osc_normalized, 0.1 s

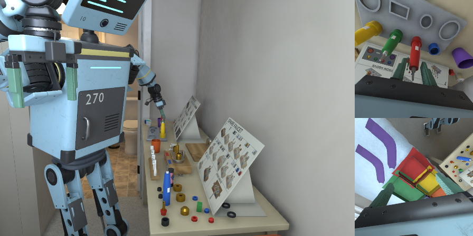R 337 -427 1232, 0 0 -100, 0 100 0, 110. L -57 745 930, 27 20 -94, -61 79 0, 37. Base. Camera 809 -761 1317, -44 87 -22, 89 45 4

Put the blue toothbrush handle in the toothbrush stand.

[0.000, 0.000, 0.000, 0.000, 0.000, 0.000, -1.00, 0.001, -0.002, 0.117, 0.000, 0.000, 0.000, 0.33, 0.000, 0.000, 0.000]
